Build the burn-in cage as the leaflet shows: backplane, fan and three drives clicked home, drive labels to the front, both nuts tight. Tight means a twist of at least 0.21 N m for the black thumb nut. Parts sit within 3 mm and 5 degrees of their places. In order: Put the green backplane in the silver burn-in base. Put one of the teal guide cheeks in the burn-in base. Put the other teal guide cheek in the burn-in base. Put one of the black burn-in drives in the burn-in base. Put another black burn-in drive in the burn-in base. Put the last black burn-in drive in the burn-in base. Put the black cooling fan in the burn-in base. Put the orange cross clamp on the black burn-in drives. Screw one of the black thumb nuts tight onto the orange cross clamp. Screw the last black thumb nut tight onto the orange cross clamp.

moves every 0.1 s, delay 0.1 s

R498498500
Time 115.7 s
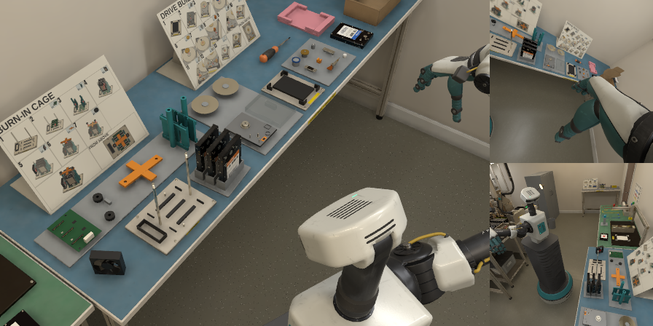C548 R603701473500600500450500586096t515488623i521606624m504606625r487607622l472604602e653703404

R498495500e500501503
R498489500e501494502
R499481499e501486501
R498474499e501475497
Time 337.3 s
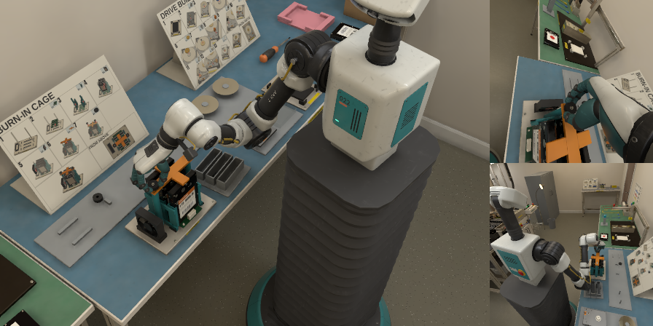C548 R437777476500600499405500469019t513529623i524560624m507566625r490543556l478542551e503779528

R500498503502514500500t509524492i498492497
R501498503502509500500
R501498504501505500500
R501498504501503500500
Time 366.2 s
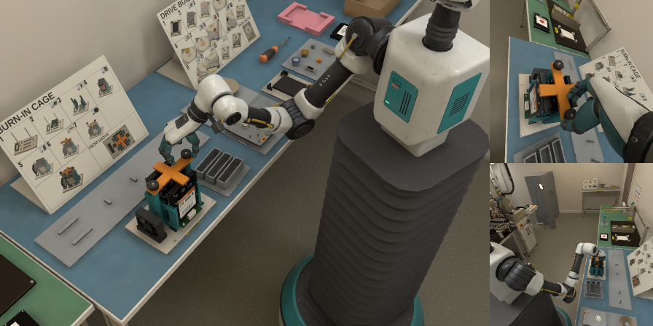C548 R453776500500600500405500470046t515513625i524574626m507574626r490540566l479539560e534775537

R489498494500496500500t502506499
R487498498500496500500t500507499
R488498504500497500500t498508499
R490498509500496501500t495509499
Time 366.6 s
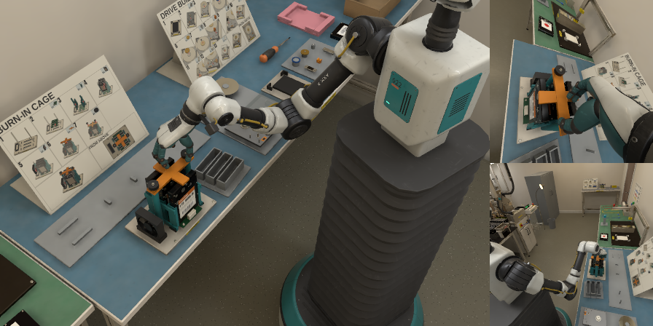C548 R448776498501600499406500465043t522516624i524574626m507574626r490540566l479539560e530772536

R494499513500496501500t492508499
R499500517501496500500t490504500
R505501516501496500500t489498501
R511500513500495500500t490492501
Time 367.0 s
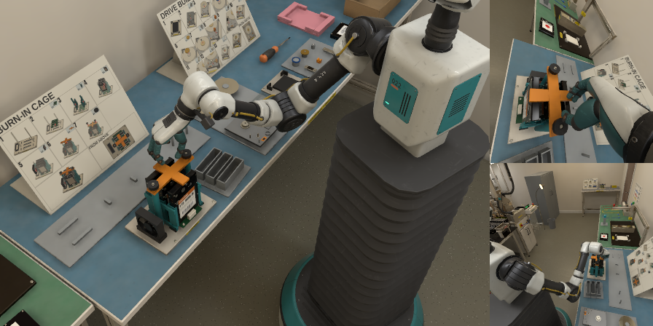C548 R446776503500600500408500461028t516531623i524574626m507574626r490540566l479539560e528771544

R516500507500495500500t494489502
R518499501500495500500t498488502
R517499495500496500500t501491501
R513498490500496500500t503494500
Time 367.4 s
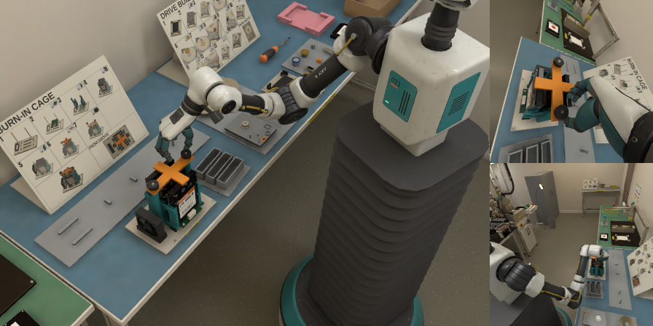C548 R451776506500600500411500455039t508520624i524574626m507574626r490540566l479539560e530772549

R509499487500496500500t505497500
R504499485500496500500t505500500
R499499485500496500500t505503500
R495498487500496500500t503504500
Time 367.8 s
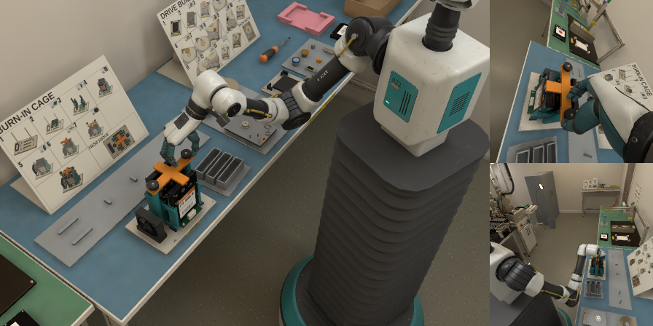C548 R454777500500600500413500450046t513513625i524574626m507574626r490540566l479539560e532773546

R490498491500496500500t503507500
R487498494500496501500t501509500
R486498500500496501500t499511499
R487499506500496501500t496511499
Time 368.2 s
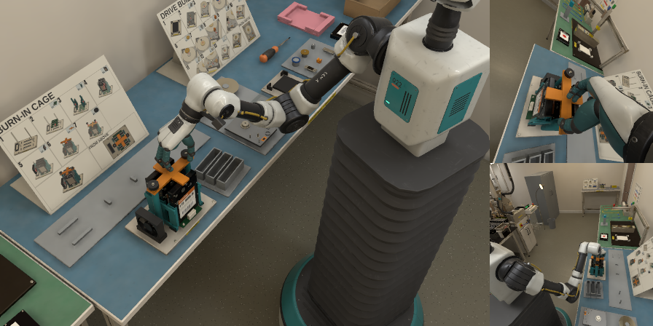C548 R451776497500600499416500445044t521515625i524574626m507574626r490540566l479539560e530772541

R490499511500496500500t492508499
R495500515500496500500t490503499
R502500517501496500500t490497500
R508500515501496500500t492493501
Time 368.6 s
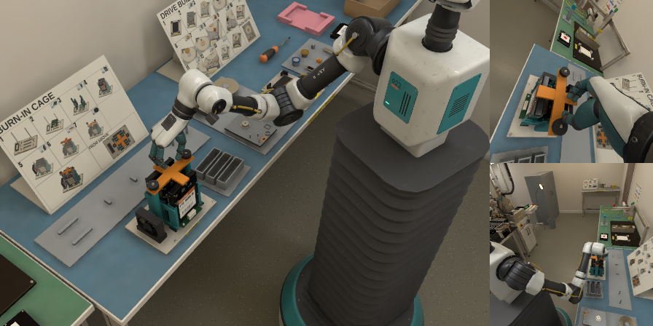C548 R447776500500600499419500441028t517530623i524574626m507574626r490540566l479539560e527769546

R508499509t495489502
Rt499488502
Rt501491501
Rt503494500
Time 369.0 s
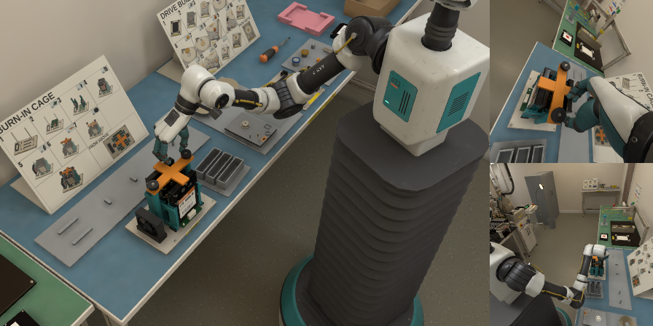C548 R449777504500600500421500439040t510519624i524574626m507574626r490540566l479539560e527769552

Rt504496500
R504499500500499500500t505498500
R510498502500497500500
R515498500500496500500t506500501
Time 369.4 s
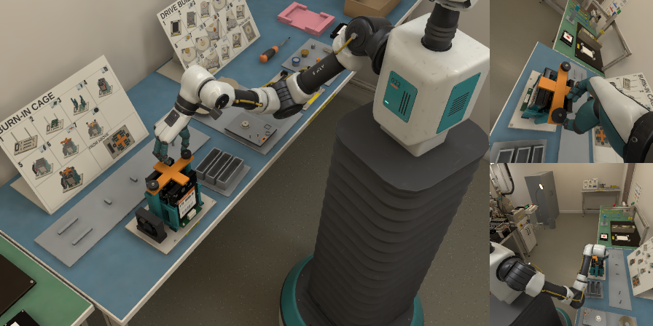C548 R450777504500600500422500437042t511517624i524574626m507574626r490540566l479539560e528769554

R517498496500496500500t506501501
R515498491499497500500t507502501
R511498487500497500500t505504500
R505499485500496500500t504505500
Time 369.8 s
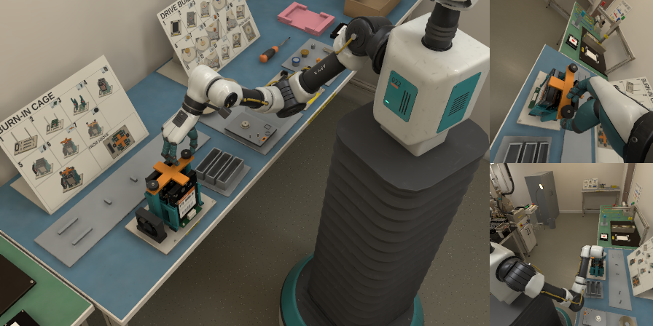C548 R455777501500600500425500433042t517516625i524574626m507574626r490540566l479539560e530771553

R499499485500496500500t501504499
R494499487500496500500t499505499
R491498490500496500500
R489498495500496501500t497504500
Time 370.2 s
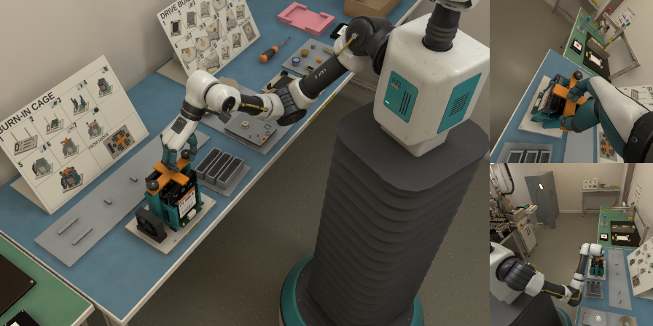C548 R454777496500600500429500429040t520518625i524574626m507574626r490540566l479539560e529771547

R487498500500496501500t495504500
R488499506500496500500t493503500
R490499511500496500500t491501499
R495500515500496500500t490497500
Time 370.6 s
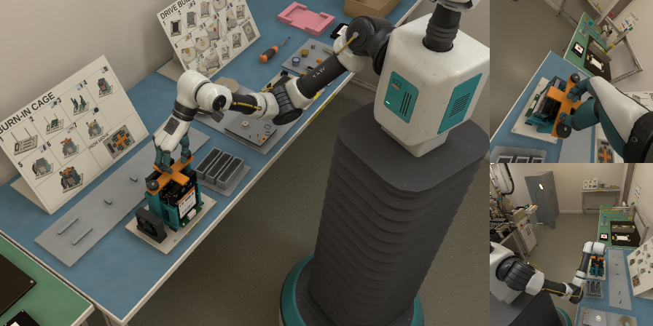C548 R449776496500600499433500426033t521526624i524574626m507574626r490540566l479539560e526768546

R502500516501496500500t491493500
R509500515500496500500t494490501
R514500511500495500500t498488501
R517499505500495500500t502489501
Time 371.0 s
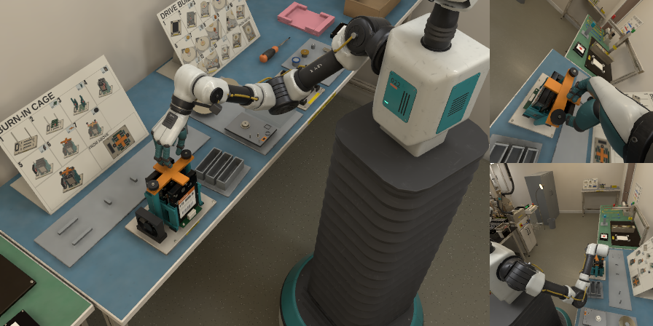C548 R449777502500600500437500422035t509524623i524574626m507574626r490540566l479539560e525766554

R517498499500496501500t503493501
R514499494500496500500t504496501
R512499490500496500500t504501501
R508499487500496500500t504504500
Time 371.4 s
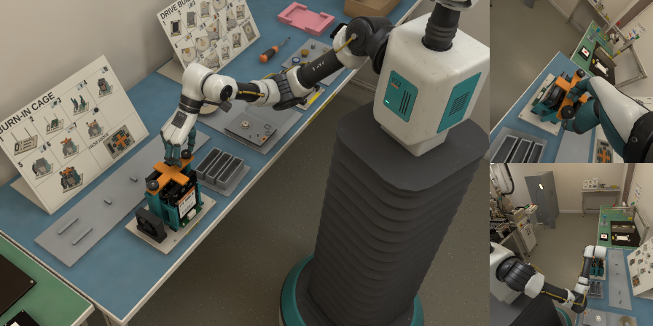C548 R456777501500600500443500418046t512513625i524574626m507574626r490540566l479539560e527767558

R503498485500496500500t503507500
R497498486500496500500t502507499
R493498487500496500500t501509499
R489498491500496500500t499511499
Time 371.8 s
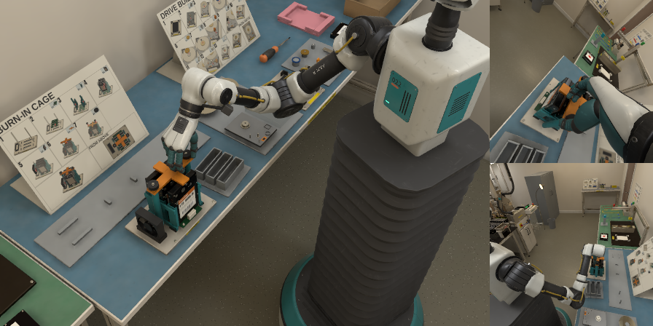C548 R456777497500600500447500415045t518514625i524574626m507574625r490540566l479539560e527768553

R486498496500496500500t497506499i500499500m500499500
R486499502500496501500t495507499i499496499m500497499r500500499l500501498
R487499509500496501500t493498500i500500499m499500500r500501500l500500499
R491499514500496500500t491495501i500501500m500501500
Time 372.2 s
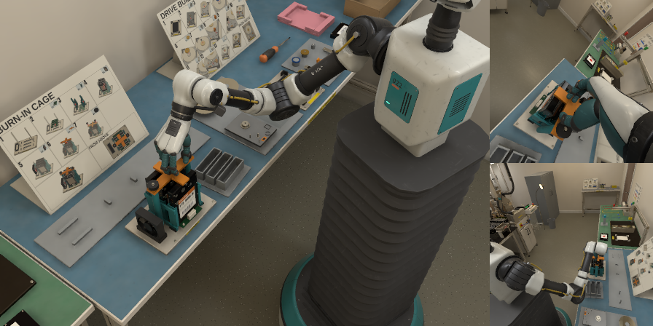C548 R451777495500600499452499412029t521528623i523572625m506572625r490540566l479539559e523766549

R497500517501496500500t490491501l500500501
R504501517501496500500t492488501
R511500514500496500500t496486501
R515499509500496500500t500487501r500499500
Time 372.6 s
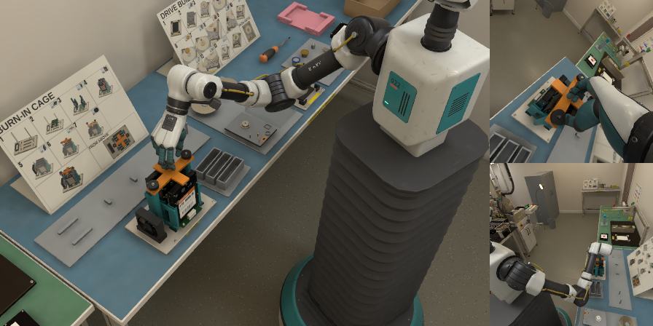C548 R450777501500600500457500410038t509521624i524574625m507574625r490541566l479539560e522764557

R517498503500496500500t502492501
R516498497500496500500t504500501
R513498492500496500500t504505500
R510499489500496500500
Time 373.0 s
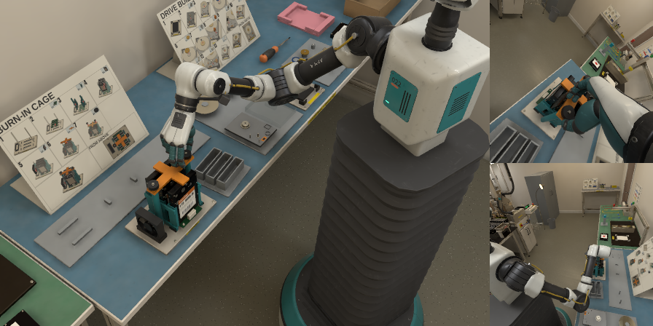C548 R457777501500600500462500407045t512514625i524574625m507574625r490540566l479539560e525764560

R506499486500496500500t503507500
R501498485500496500500t502507500
R495498485500496500500t501509499
R491498488500496500500t500511499
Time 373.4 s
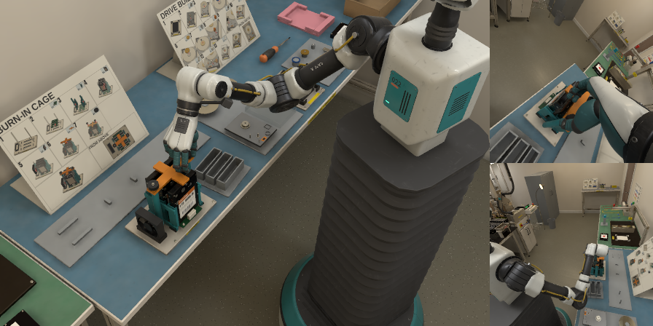C548 R458777497500600500467500406045t518514625i524574625m507574625r490540566l479539560e525766555

R488498492500495501500t497510499
R486498499500495501500t494507499
R486499506500496500500t492502499
R489500511500496500500t492499500
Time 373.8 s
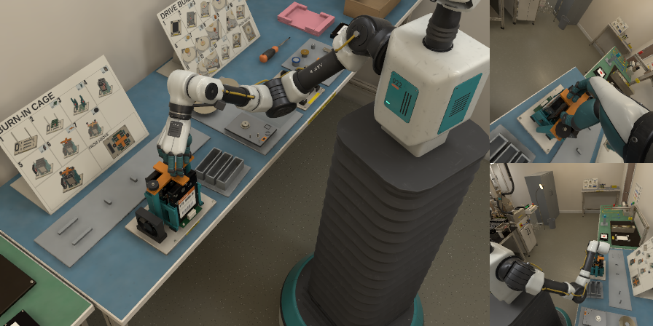C548 R453777494500600500473500404030t518529623i524574625m507574625r490540566l479539560e521764549

R494500514500496500500t493494501
R501499515500496500500t495491501
R507499515500496500500t498489501
R512499513500496501500t501488502
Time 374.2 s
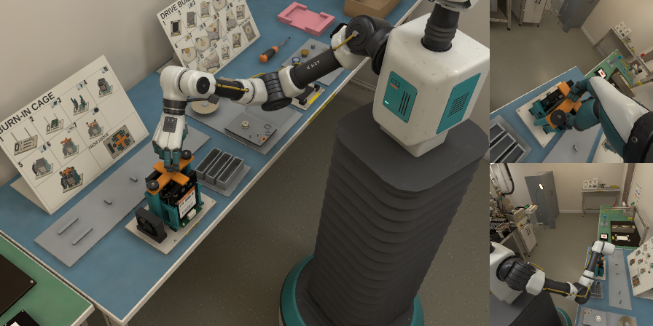C548 R452777500500600499479499402032t509526623i524574625m507574625r490540566l479539560e519761555

R516499511500496500500t503489502
R516498509500497500500t505492501
R510496507t505498500
R504496504t503503500
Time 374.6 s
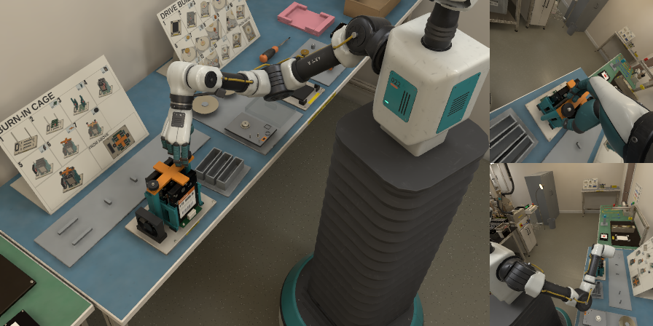C548 R457777504500600499483499401043t513515624i524574625m507574625r490540566l479539560e522760563

Rt502504500
hold
hold
R501498500
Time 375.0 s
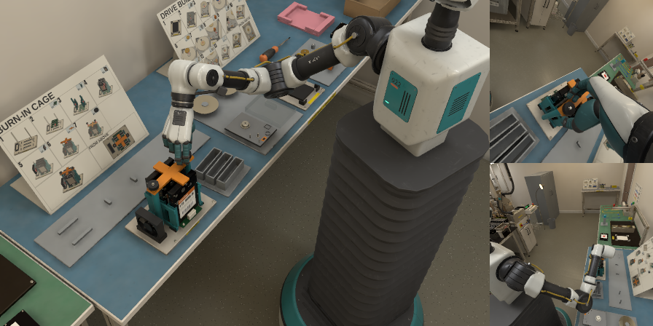C548 R457776504500600499483499401040t515519624i524574625m507574625r490540566l479539560e522760564

Rt500501500
hold
R501498500
R501498501
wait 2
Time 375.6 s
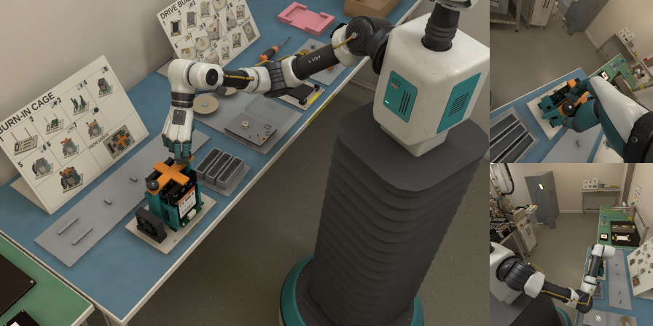C548 R456776505500600499483499401039t515520624i524574625m507574625r490540566l479539560e522760565

hold
R502498499t500505500i500495500m500495500
hold
Rt500505500i500495500m500495500
R502499499t500505500i500495500m500495500
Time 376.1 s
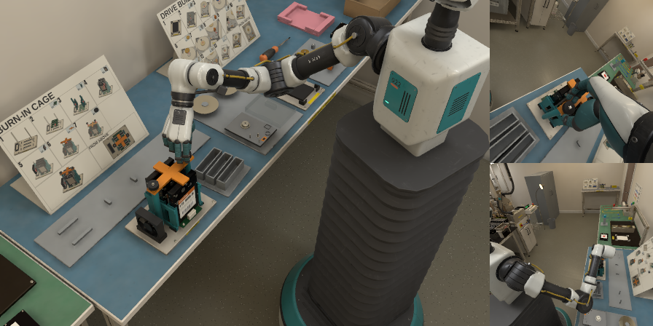C548 R457776505500600499483499401031t515524625i524569625m507569625r490540566l479539560e522760565

Rt500505500i500495500m500495500
Rt500505500i500495500m500495500
R501498499t500499500i500494500m500499500
Ri500494500
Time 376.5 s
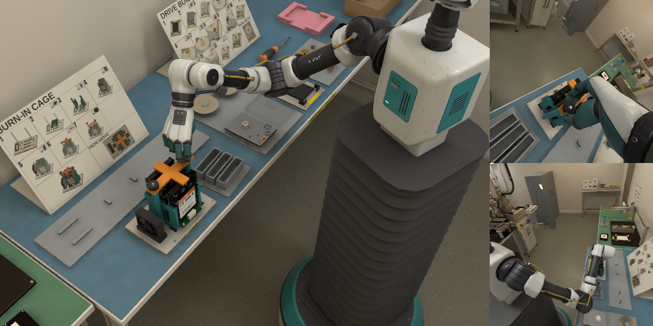C548 R457776505500600499483499401023t515526625i524564626m507566626r490540566l479539560e522760565

Rt501508498i499497499m500496498
Rt502520495i499494498m499491497r500500497l500500498
Rt502525493i498492497m499490496l501500497
Rt502523493i499491497r500500497
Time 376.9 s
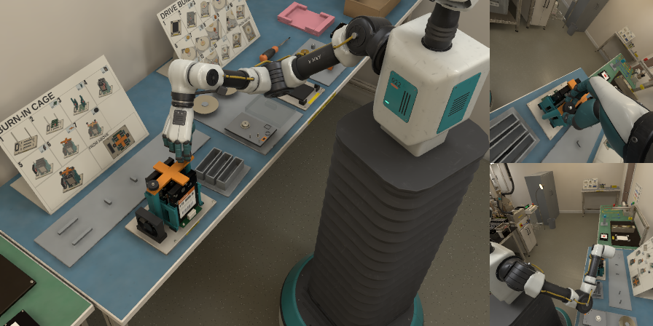C548 R457776505500600499483499401020t515528625i524562626m506565625r490540564l479539558e522760565

Rm500489496r500500497l501501497
Rr500500497
Rt501521493r500500497l500500498
Rr500500497l500500498
